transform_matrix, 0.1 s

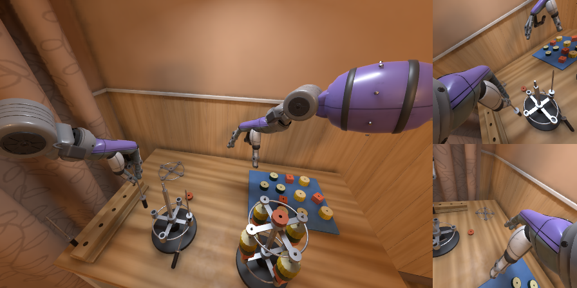R 510 -81 223, -14 22 -97, 85 53 0, 96, tips 15 -12 123, 24 104 125, 6 106 125, -10 40 66. L 410 211 224, -5 -14 -99, -94 35 0, 0, tips 15 -39 124, 17 -53 126, 7 -44 66, -10 -42 58. Base. Camera 119 0 530, 82 0 -57, 0 -100 0
right matrix: -0.506 0.851 -0.140 0.510 0.822 0.525 0.220 -0.081 0.260 -0.004 -0.966 0.223; gripper: 0.096; thumb: 0.015 -0.012 0.123; index: 0.024 0.104 0.125; middle: 0.006 0.106 0.125; ring: -0.010 0.040 0.066
left matrix: -0.344 -0.938 -0.050 0.410 -0.927 0.347 -0.139 0.211 0.148 -0.002 -0.989 0.224; gripper: 0.000; thumb: 0.015 -0.039 0.124; index: 0.017 -0.053 0.126; middle: 0.007 -0.044 0.066; ring: -0.010 -0.042 0.058
base: 0.000 0.000 0.000

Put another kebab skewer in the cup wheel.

right matrix: -0.506 0.851 -0.139 0.510 0.822 0.525 0.220 -0.081 0.260 -0.003 -0.965 0.223; thumb: 0.015 -0.013 0.123; index: 0.023 0.106 0.124; middle: 0.006 0.107 0.125
left matrix: -0.360 -0.932 -0.052 0.403 -0.920 0.364 -0.147 0.201 0.156 -0.005 -0.988 0.216; thumb: 0.016 -0.044 0.123; index: 0.017 -0.047 0.124; ring: -0.010 -0.041 0.058
